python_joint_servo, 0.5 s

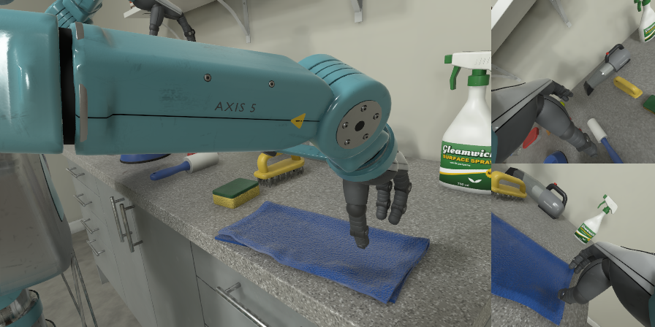R joints 90 102 -94 92 114 -36 -25, 421 -583 78, 15 9 -98, 99 4 16, 46, tips 15 16 125, 21 77 125, 4 77 125. L joints 126 8 -80 88 -98 99 -102, 472 -23 344, 0 0 -100, -100 0 0, 96, tips 15 12 123, 21 -106 124, 4 -106 125. Torso joints 315. Camera 68 -784 291, 58 76 -29, 77 -63 -11
right.servo_j([1.563, 1.786, -1.646, 1.604, 1.983, -0.628, -0.436])
right.gripper.move(0.046)
right.move_thumb(0.015, 0.016, 0.125)
right.move_index(0.021, 0.077, 0.125)
right.move_middle(0.004, 0.077, 0.125)
left.servo_j([2.206, 0.145, -1.394, 1.532, -1.708, 1.722, -1.777])
left.gripper.move(0.096)
left.move_thumb(0.015, 0.012, 0.123)
left.move_index(0.021, -0.106, 0.124)
left.move_middle(0.004, -0.106, 0.125)
torso.move(0.315)

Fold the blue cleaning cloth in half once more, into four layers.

right.servo_j([1.405, 1.715, -1.464, 1.790, 1.111, -0.808, 0.873])
right.move_thumb(0.015, 0.016, 0.124)
right.move_index(0.021, 0.078, 0.125)
